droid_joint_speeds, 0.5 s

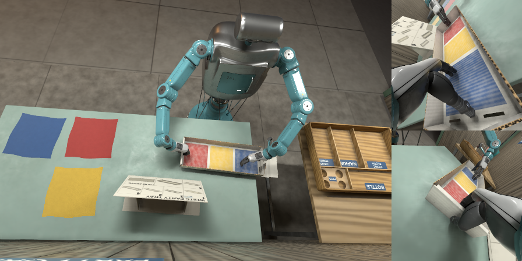R joints 50 37 -33 57 88 -84 -86, 524 -305 821, 1 5 -100, 8 100 5, 3, tips 15 41 122, 18 59 123, 4 59 123. L joints 73 29 -84 66 97 -49 -52, 568 127 820, 6 7 -100, -22 97 5, 96, tips 15 12 123, 21 -105 124, 4 -106 126. Torso joints 306. Base. Camera 960 -376 2076, -42 11 -90, 0 99 13

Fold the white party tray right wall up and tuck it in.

[0.04, 0.01, -0.16, 0.18, -0.23, 0.04, 0.25, 1.00, -0.003, 0.000, 0.001, -0.001, 0.002, 0.003, 0.000, 0.000, 0.000, 0.00, 0.00, 0.00, 0.00, 0.00, 0.00, 0.00, 0.00, 0.000, 0.000, 0.000, 0.000, 0.000, 0.000, 0.000, 0.000, 0.000, -0.001, 0.000, 0.000, 0.000]
